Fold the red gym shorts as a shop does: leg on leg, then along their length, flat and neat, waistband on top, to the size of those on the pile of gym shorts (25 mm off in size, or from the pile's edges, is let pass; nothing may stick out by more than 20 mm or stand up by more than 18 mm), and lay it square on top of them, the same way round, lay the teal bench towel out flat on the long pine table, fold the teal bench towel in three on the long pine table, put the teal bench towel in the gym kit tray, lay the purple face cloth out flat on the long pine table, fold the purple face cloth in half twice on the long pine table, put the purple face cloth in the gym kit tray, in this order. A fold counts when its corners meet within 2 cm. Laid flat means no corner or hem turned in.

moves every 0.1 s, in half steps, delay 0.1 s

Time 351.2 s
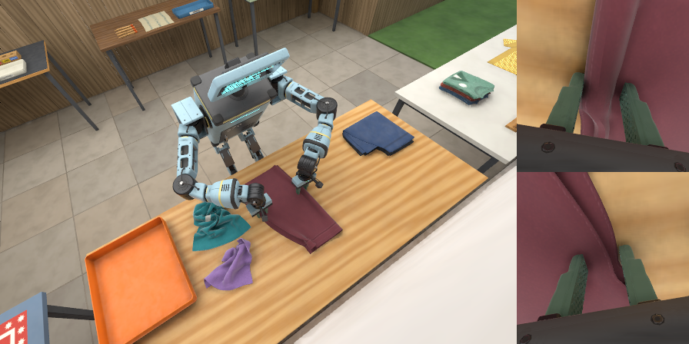C556 R483769371506600503415507448033e404717383 L534769401495600496415493448036e567702473

R502506501
R502508501499500502495 L502506501503500499496
R502508501
R501508503501500503493 L500506500501500498490
L500506500501500498490
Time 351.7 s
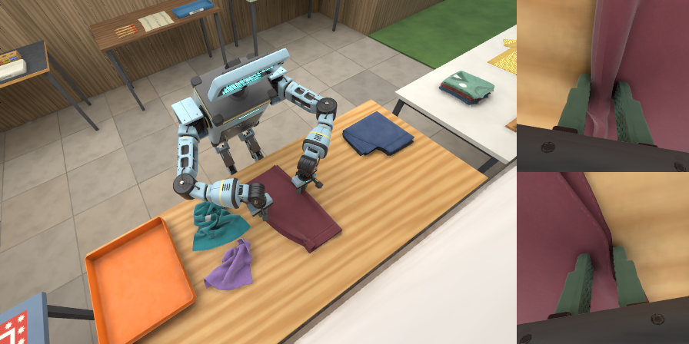C556 R484769372506600503415507447015e405716382 L533769401494600497415493448016e567702473

R500508500501500503494 L500506500501500498494
R502508501
R500508500499500502497 L500506500500500500493
L499506497
R500510500 L499506497503500499494
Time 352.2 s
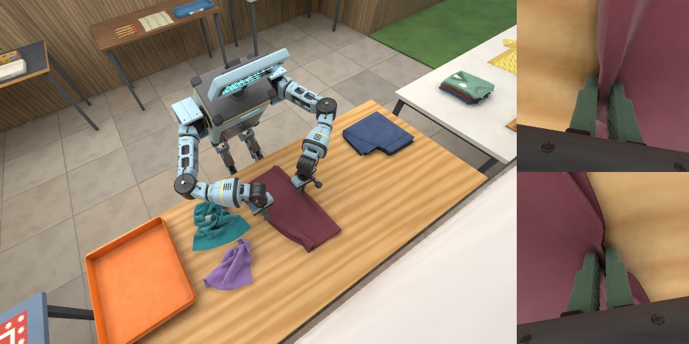C556 R485769372506600503415507447008e406716382 L533769401494600496415493448012e567702473

L498508499503500499494
R500510500 L500508500
hold
R500510500
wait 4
R501500503502500501500 L502496501
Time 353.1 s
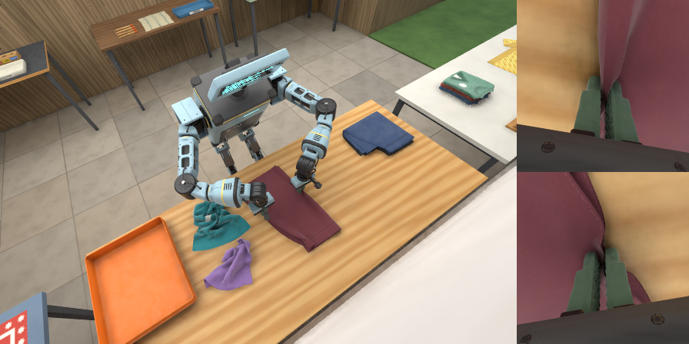C556 R485769372506600503415506448008e406716383 L532769401494600497415494448007e566702472

R501488503 L501486498500500500500
R499478502503500499500 L502476497499500502500e502480504
R500468500 L501470498
R498464499501500498500 L500464500499500502500
R498464499501500498495 L500464500499500502500
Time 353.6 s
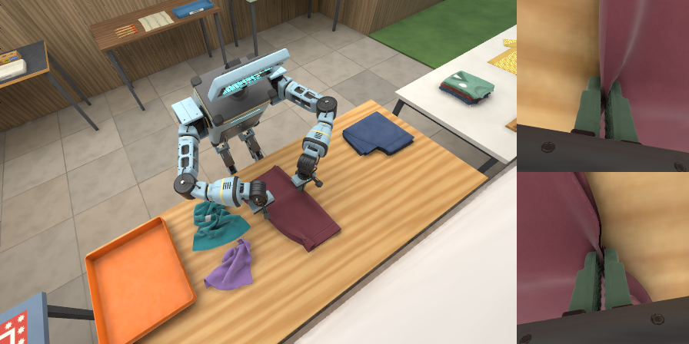C556 R486763373506600504415508448005e406714382 L532763400493600496415492448006e567698473

R500462500501500498500 L502462501499500502500
R501462498501500498500 L501460503499500502500
R500462500501500498500 L501456503499500502500
R499464502502500497500 L501458503499500502500
R498464503 L500462500499500502500
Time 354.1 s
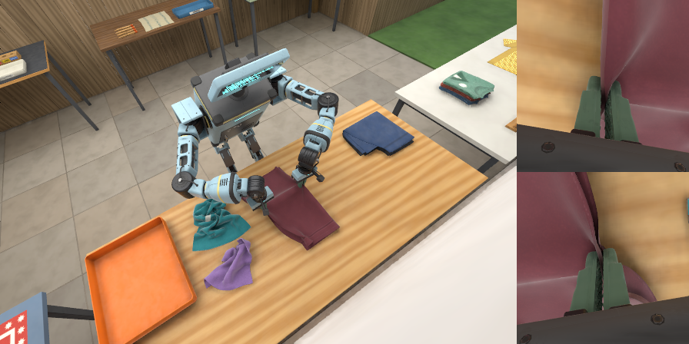C556 R486753373509599505415510448004e405710382 L532752401492600495415490448006e568693474

R498466503501500498500 L498466499499500502500
R500470500 L498472499499500502500
R501476498501500498500 L500476500e499482502
R503486499 L501484498
R502494501
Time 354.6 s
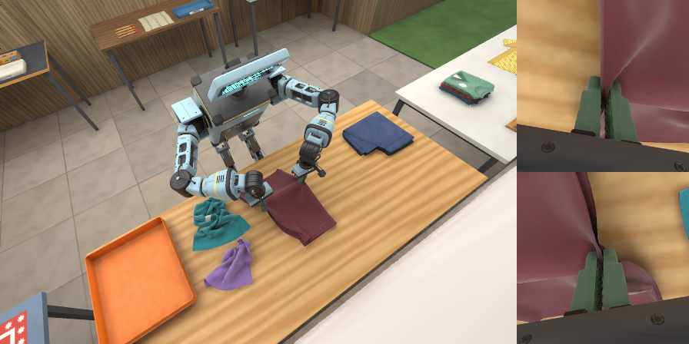C556 R486745373511599506416512448004e405707381 L532744400490599494415488448006e568689475

hold
hold
hold
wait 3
R500486500 L500488500
R501472498 L503474499
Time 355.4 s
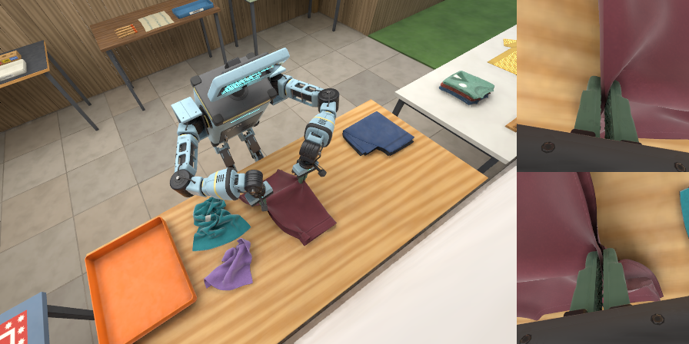C556 R486745373510599506416512448004e406706381 L532744400490599494415488448006e568689475

R502462497 L504464498
R502460494 L502462497
R502456494 L502460497
R500454496e510470499 L503458495
R499452497e507468500 L502456497
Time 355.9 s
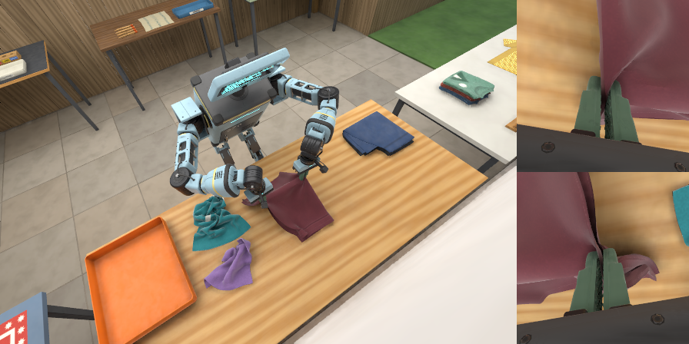C556 R486734372511599507416512448004e408701381 L533734399490599494415488448006e566685474

R498452496 L501454498
R500456496 L501456498
R502460494e508468503 L503460499e491474499
R502464494e505460503 L504462500
R500466496e505468503 L504468500
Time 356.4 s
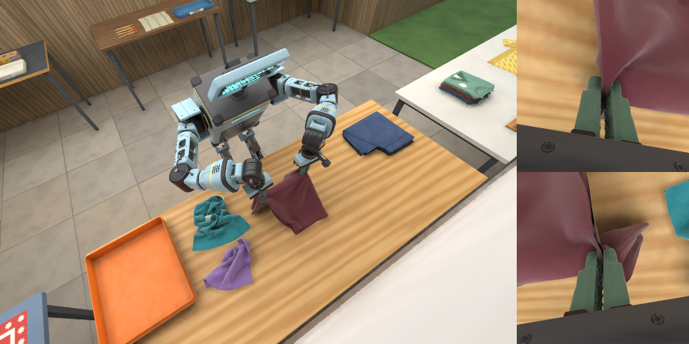C556 R487723371511599506416512448004e410692382 L533723399490599494415488448006e564679474

R498480499e502482501 L503482499
R498494499e502494501 L503494499
hold
L502498501500500500500
hold
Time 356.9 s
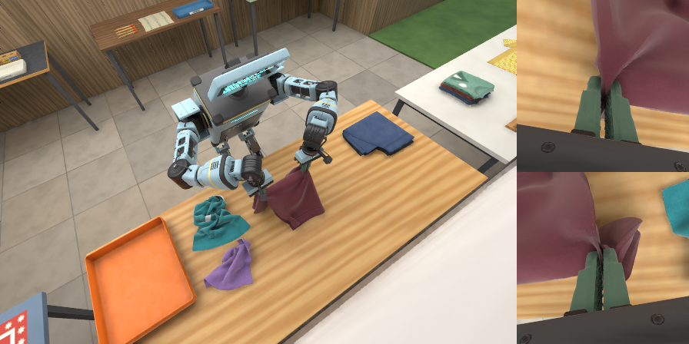C556 R487719370511599506416513448004e410690382 L533719399490599494415488449006e564678474

hold
hold
hold
hold
hold
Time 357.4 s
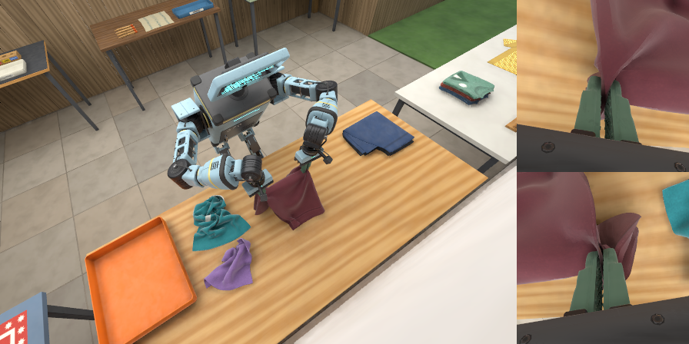C556 R487719370511599507416513448004e410690382 L533720399489599494415488449006e564678474

hold
hold
hold
hold
hold
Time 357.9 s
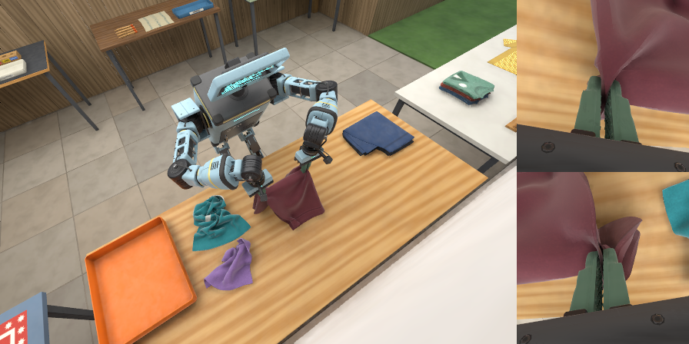C556 R487719370511599507416513448004e410690382 L533720399489599494415488449006e564678474

hold
hold
hold
hold
hold
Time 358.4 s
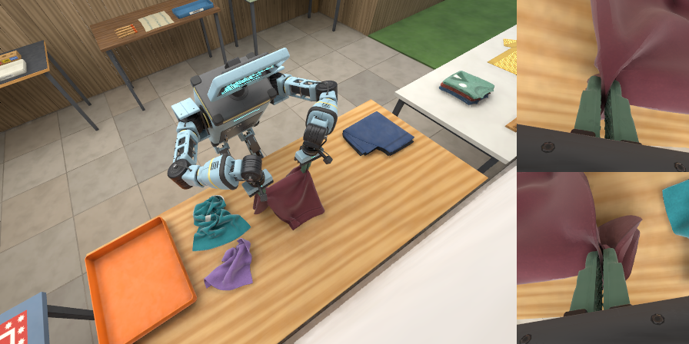C556 R487719370511599507416513448004e410690382 L533720399489599494415488449006e564678474

hold
hold
hold
hold
hold
hold
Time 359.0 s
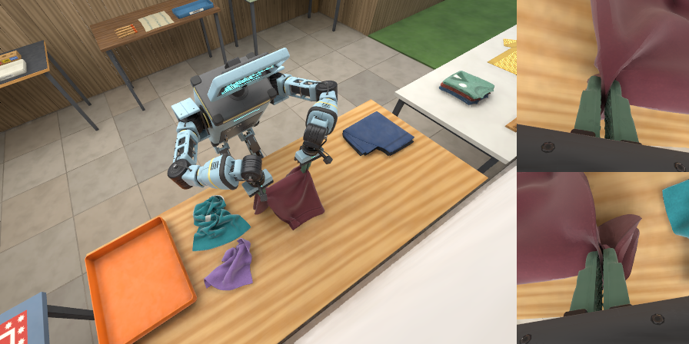C556 R487719370511599507416513448004e410690382 L533720399489599494415488449006e564678474

hold
hold
hold
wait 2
R499486497498500499500 L503486499497500501500
R499472497500502496500 L504472500494498501500
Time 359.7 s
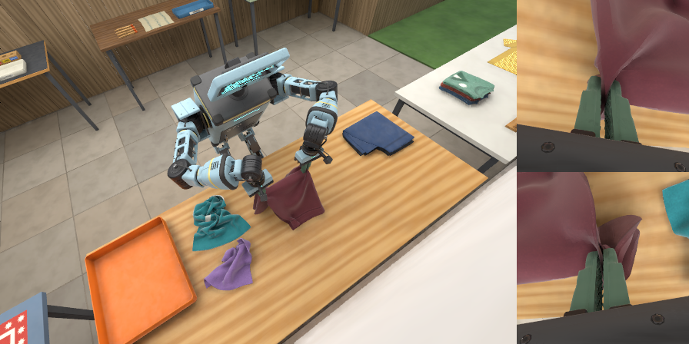C556 R487718370511599506416513448004e410690382 L533719398489599493415487449006e564677474

R501462498500502493500 L504462500494498501500
R499460497498502492500 L506460499492498502500
R499458494498502492500 L506456499492500502500
R499456494498502492500 L507454500492500502500
R498452492499502490500 L506452502491498504500
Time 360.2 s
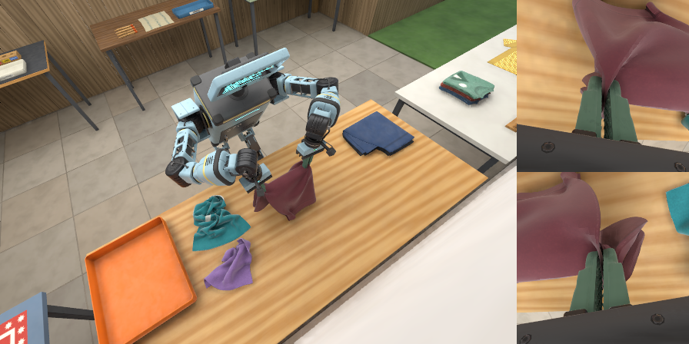C556 R487707370519598505416519449004e409686383 L534708398487598486416481449005e565674477

R498450492498502489500 L506450502491498504490
R495450492496502491500 L506452502491498504500
R494452494498502492500 L507452500490498501500
R495456492498502492500e492478505 L509452501490498501500e499476513
R495458492498502492500e492480505 L509456501492498502500
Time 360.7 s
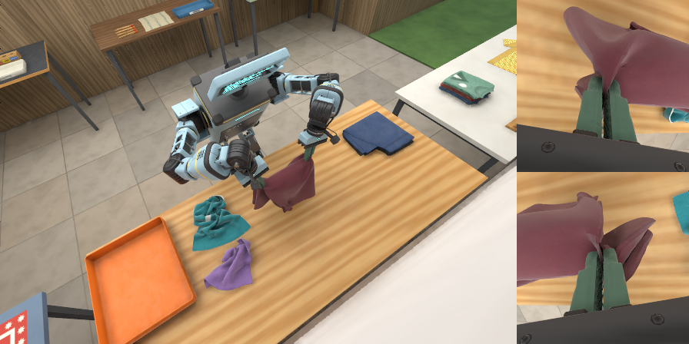C556 R488695368529596504418527449004e408681384 L535695398484596476417473450004e565669480

R494462491497502493500e495484504 L509462501494498501500
R494468491499502494500e495484504 L509468501494498501500
R495484492e496494502 L508482503
R494494494
hold
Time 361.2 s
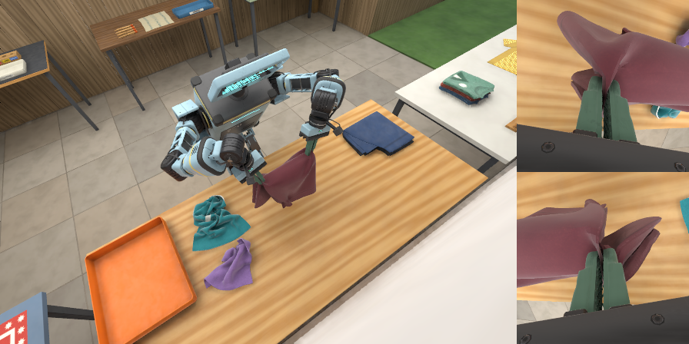C556 R488688368534594504419531450004e408679384 L535688398482594472418469451004e565667481

hold
hold
hold
hold
hold
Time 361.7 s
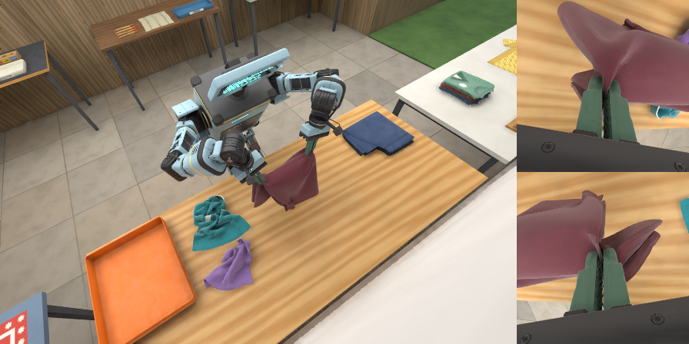C556 R488688368534594504419531450004e408679384 L535688398482594472418469451004e565667481

hold
hold
hold
hold
hold
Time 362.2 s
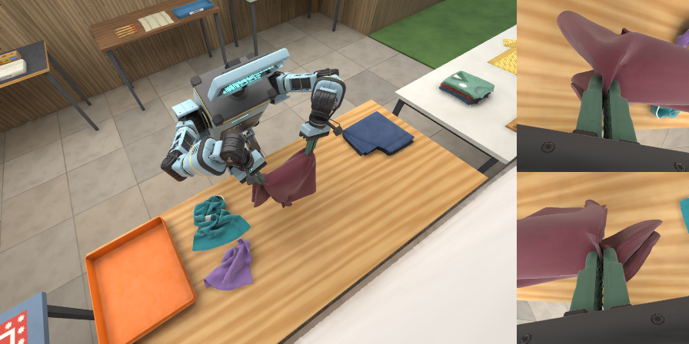C556 R488688368534594504419531450004e408679384 L535688398482594472418469451004e565667481

hold
hold
hold
hold
hold
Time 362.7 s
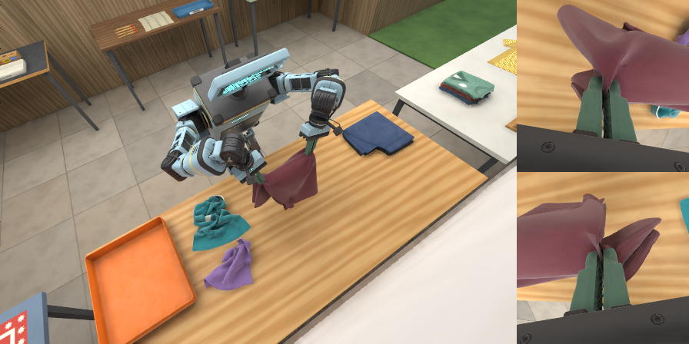C556 R488688368534594504419531450004e408679384 L535688398482594472418469451004e565667481

hold
hold
hold
hold
hold
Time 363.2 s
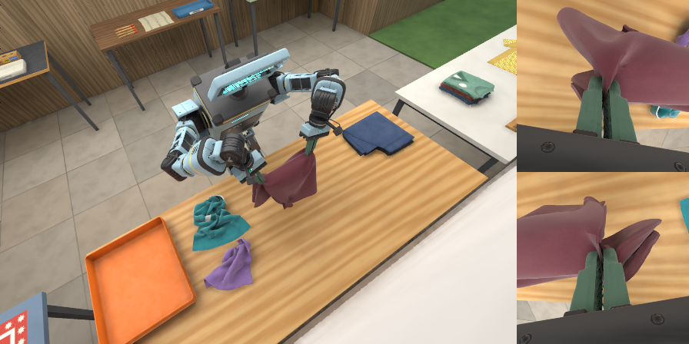C556 R488688368534594504419531450004e408679384 L535688398482594472418469451004e565667481

hold
hold
hold
hold
hold
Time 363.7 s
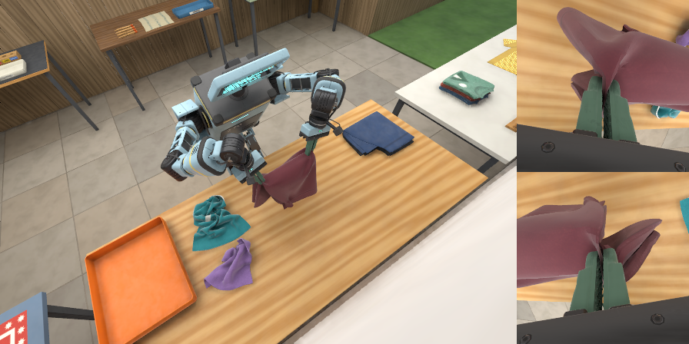C556 R488688368534594504419531450004e408679384 L535688398482594472418469451004e565667481

hold
R502496485489504495500 L515498488491494492500
R513494475480508490500 L520494472483492487500
R519494470477510488500 L519492467479492484500
R521496471479510489500 L515494469481492485500
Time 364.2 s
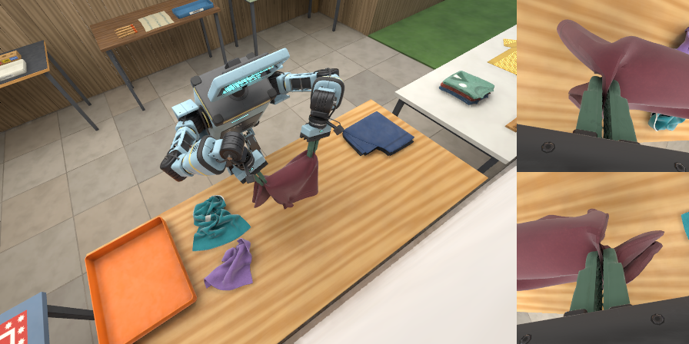C556 R491687364539592492419530450004e407679384 L537688393489592462418470451004e565666482

R513498483485506493500 L510496480486494491500
R504500493
hold
L500500500
hold
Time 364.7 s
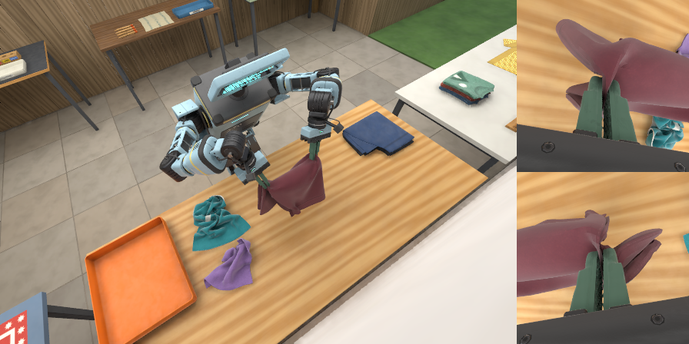C556 R493687362542590485419530450004e406679384 L538687390494590457418470451004e565666482

hold
hold
hold
hold
B500501500
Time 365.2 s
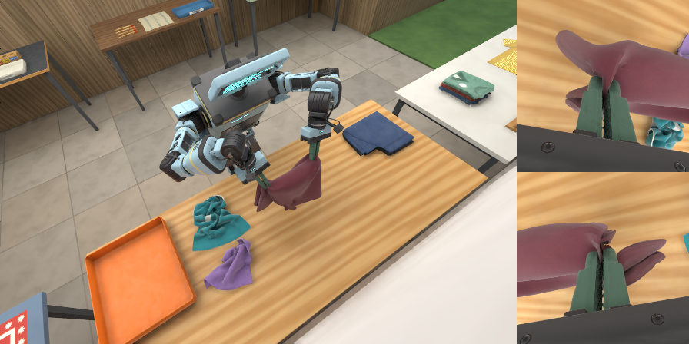C556 R493687362542590485419530450004e406679384 L538687390494590457418470451004e565666482

B500503500
B500505500
B499507500
B499510500
B499512500
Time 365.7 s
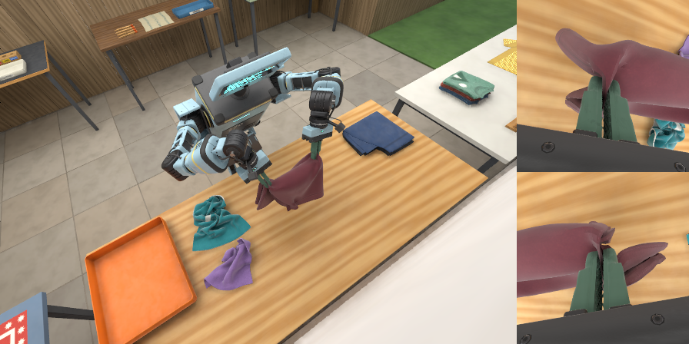C556 R495687363542590486419530450004e409679386 L541687392494590457418471451004e568666484

B499514500
B499515500
B499517500
B498519500
B498522500
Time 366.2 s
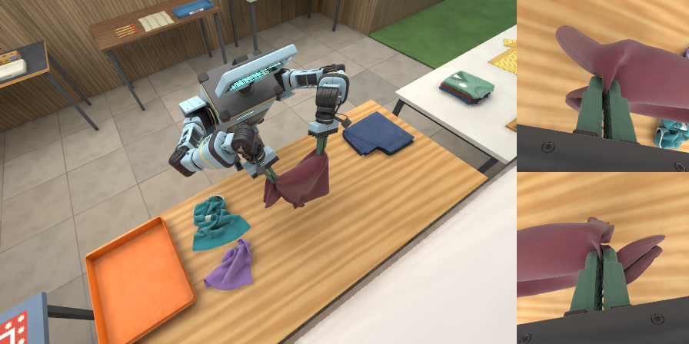C556 R502687369542590486419530450004e416679391 L548687397494590457418471450004e575666489

B498524500
B498525500
B498526500
B498528500
B498530500
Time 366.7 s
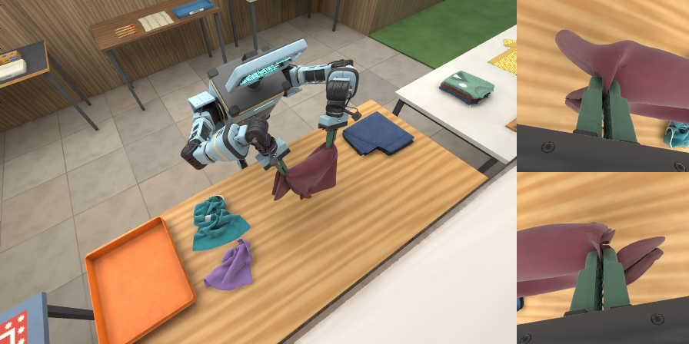C556 R513687377542590486419530450004e427679399 L559687405494590457418471451004e586666497

B497531500
B497533500
B497534500
B498535500
B497536501
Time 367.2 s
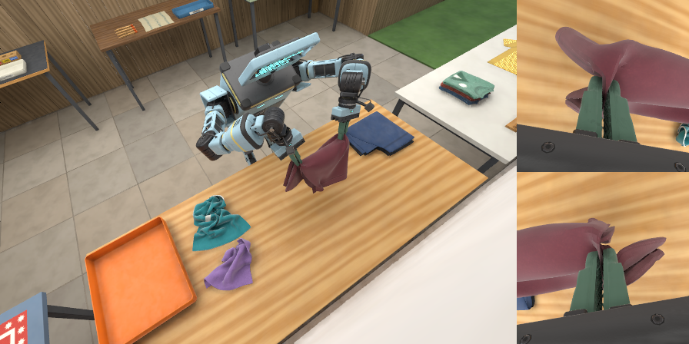C556 R527687388542590485419530450004e441679410 L573687416494590457418470451004e600666508

B497537501
B497538500
B497539500
B497540500
B497540500
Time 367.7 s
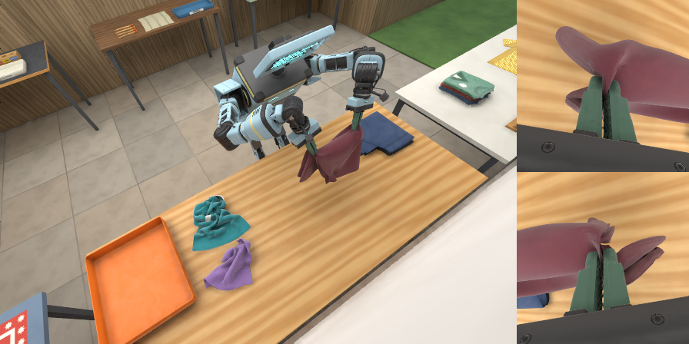C556 R544687400542590486419530450004e458679423 L590687429494590457418471450004e617666521

B497540500
B497540500
B497541500
B496541500
B496541500
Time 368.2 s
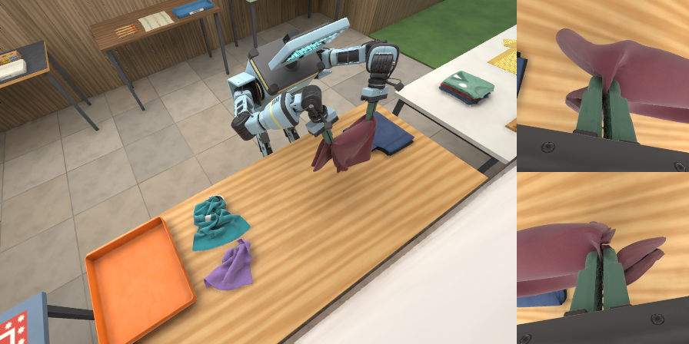C556 R562687413542590486419530450004e476679436 L608687442494590457418470450004e634666534

B497541500
B497541500
B497540500
B497539501
B497539501
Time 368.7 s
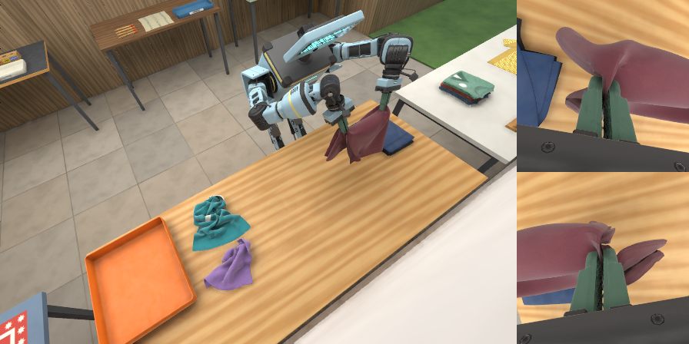C556 R580687427542590486419530450004e493679449 L626687455494590457418470450004e652666547

B497538500
B497537500
B497537500
B497536500
B497534500
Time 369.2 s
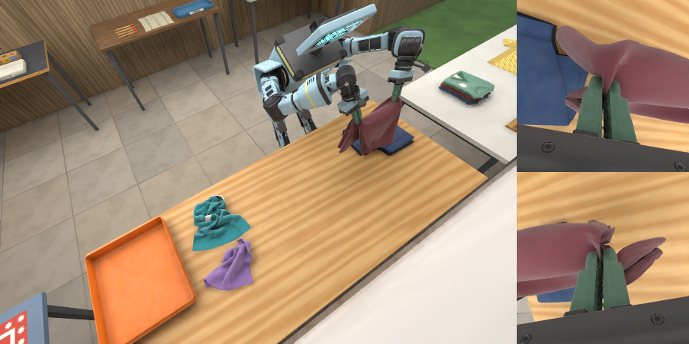C556 R596687439542590486419530450004e510679461 L642687467494590457418470450004e668666559

B497533500
B498532500
B498530500
B498529500
B498527500
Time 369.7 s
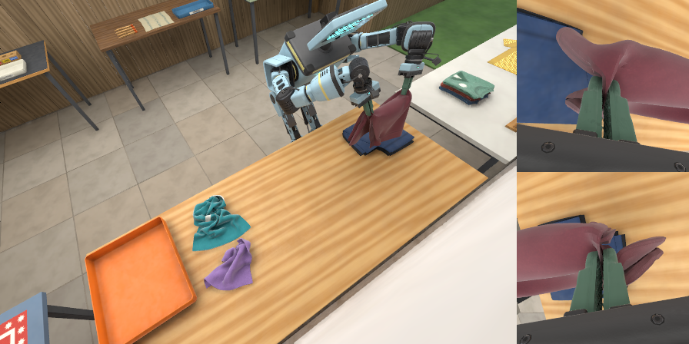C556 R610687449542590486419530450004e523679471 L656687478494590457418470450004e682666570

B498525500
B498524500
B498522500
B498520500
B498518500
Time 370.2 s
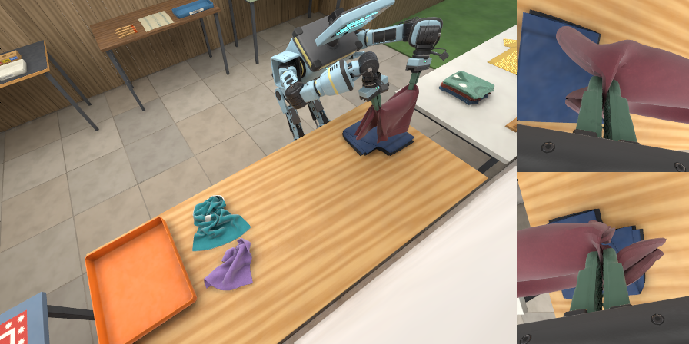C556 R620687457542590486419529450004e533679479 L666687485494590457418470450004e692666577

B499516500
B499514500
B499512500
B499510500
B500508500
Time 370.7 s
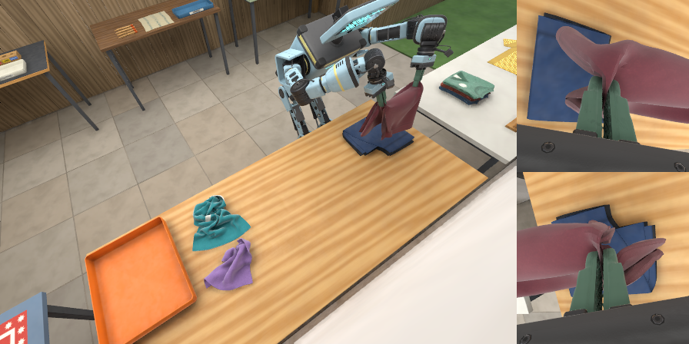C556 R626687461542590486419529450004e539679483 L671687490494590457418470450004e698666582

B500506500
B500504500
hold
hold
hold
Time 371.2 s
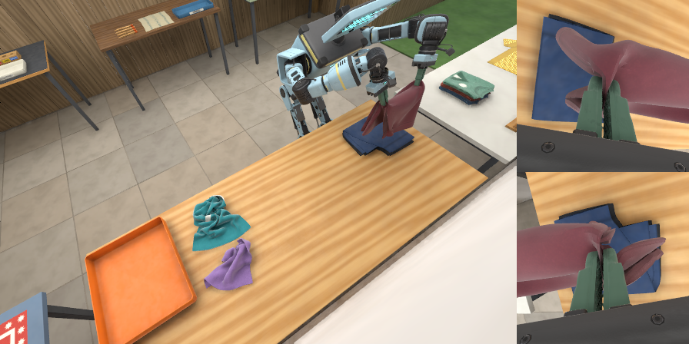C556 R627687462542590486419530450004e541679484 L673687491494590457418470450004e699666583

hold
hold
hold
hold
hold
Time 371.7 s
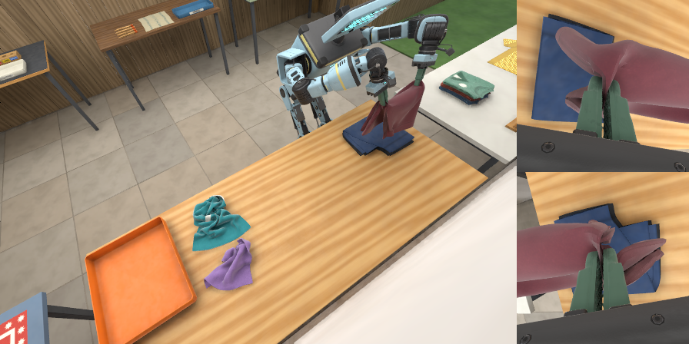C556 R627687462542590486419530450004e541679484 L673687491494590457418470450004e699666583

hold
hold
hold
hold
hold
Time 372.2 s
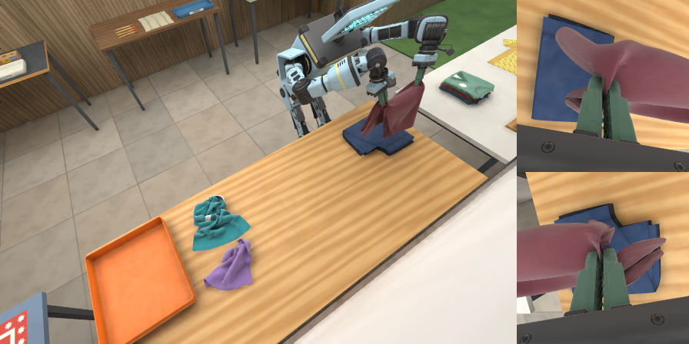C556 R627687462542590486419530450004e541679484 L673687491494590457418470450004e699666583

hold
R518498495495502497500 L516498494495498497500
R535498489490504494500 L535496487490496494500
R546500484487506491500 L545498481487496491500
R546500480485506490500 L547500478485494490500
R544502476485506490500 L545502474485494490500
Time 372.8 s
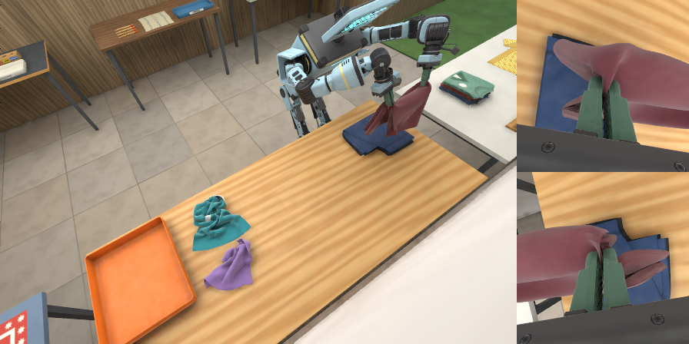C556 R636687459546586476419529450004e545679484 L681687487500586449418471450004e701667584

R543502473483506489500 L542500472482494491500
R539506468481506488500 L538502467480494490500
R534510465480508487500 L534508462480492487500e504508500
R530520460480508487500 L530522457480492487500e504510500
R526530460480508487500 L526534460479492489500
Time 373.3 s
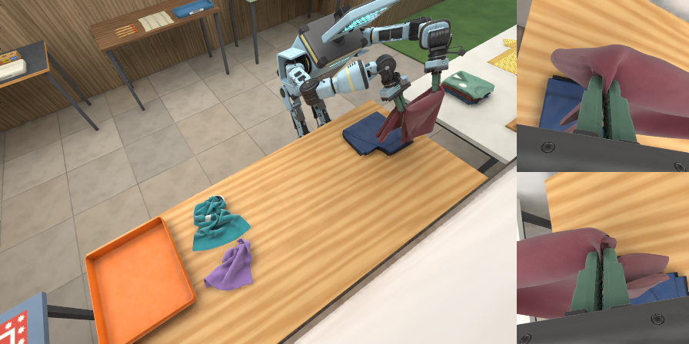C556 R646690450552575459418529450004e549682484 L691690477512575436418471450004e703670584

R512542477483506489500 L517544477482494491500
R498548499488504492500 L503546499488496492500
R488552516493502496500e464526489 L491546518492498495500
R482552524495502497500 L484546525495498497500
R481544530 L480544532497498498500
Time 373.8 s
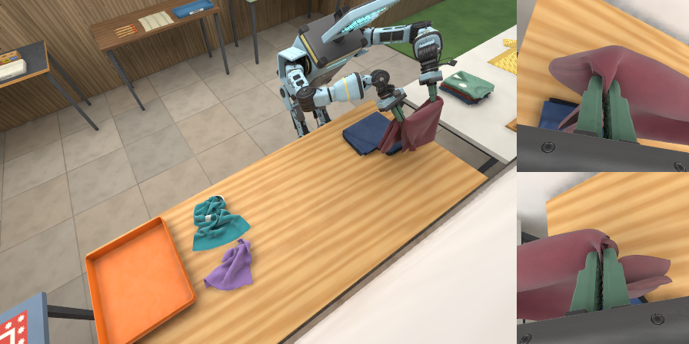C556 R646703450555567450419529450004e543690482 L691702477519567428418471450004e708677588

R480536532 L477536535
R477528535500500500500 L475528539e515502524
R475522539 L477522540e512498522
R477518540 L475514539e510496521
R480514539 L475514539
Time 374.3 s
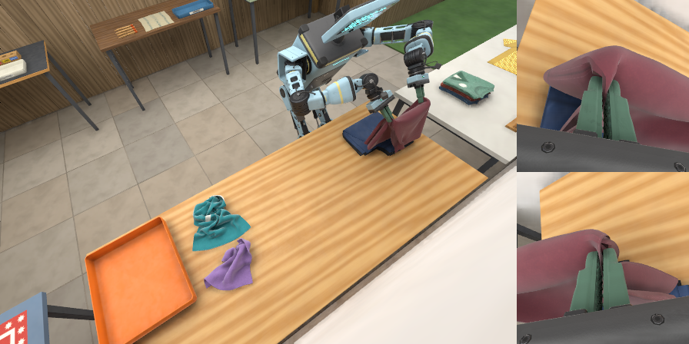C556 R640710459555567450419530450004e536695481 L685710487520567428418471450004e712678594

R480510535 L478510534
R482508529 L482508529
R489504517 L489504517
R496500507 L496500507
hold
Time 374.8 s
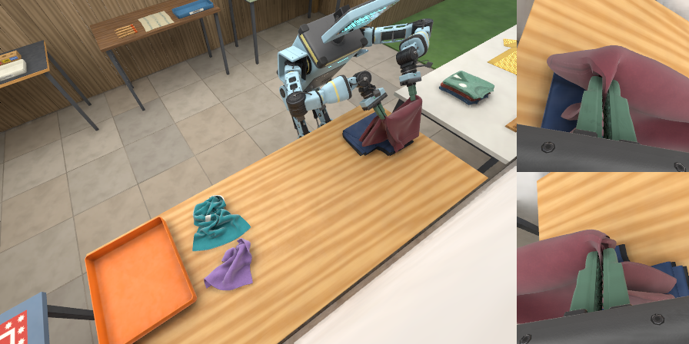C556 R636712465555567450419529450004e533695481 L681712493520567428418471450004e714678596

hold
hold
hold
hold
hold
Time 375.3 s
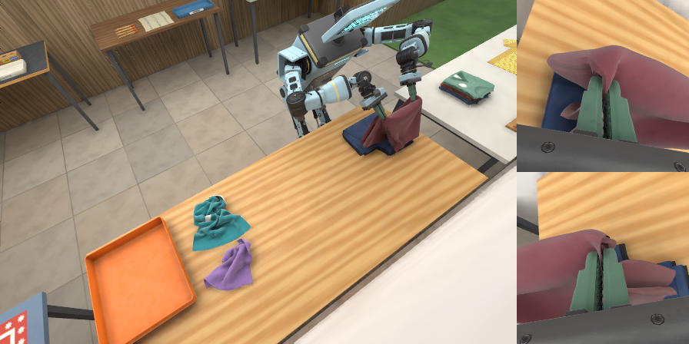C556 R636712465555567450419529450004e533695481 L681711493520567428418471450004e713678596

hold
L500500500
hold
hold
hold
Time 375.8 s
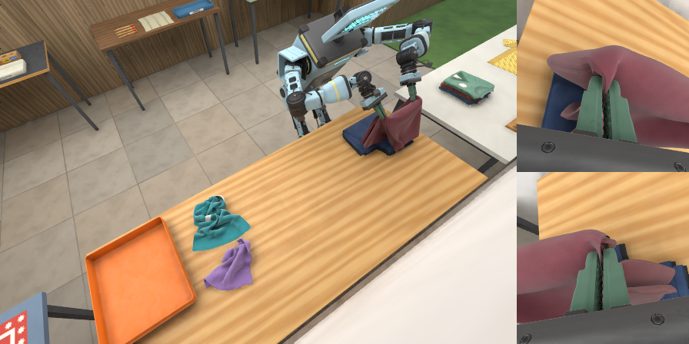C556 R636712465555567450419529450004e533695481 L681712493520567428418471450004e713678596

hold
hold
hold
hold
hold
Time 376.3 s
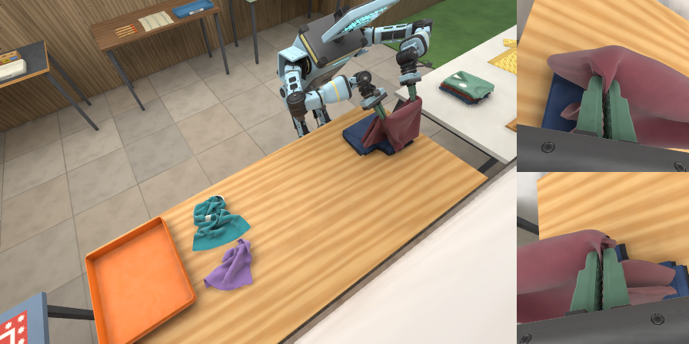C556 R636712465555567450419529450004e533695481 L681712493520567428418471450004e713678596

hold
hold
hold
hold
hold
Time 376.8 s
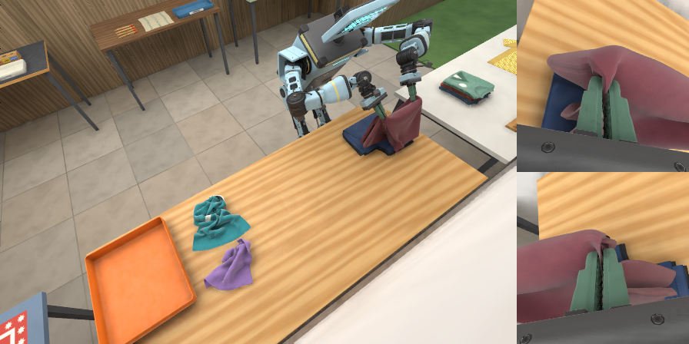C556 R636712465555567450419529450004e533695481 L681712493520567428418471450004e713678596

hold
hold
hold
R500490496492496497500 L502490497494504494500
R503480492486492496500 L507482493490508489500
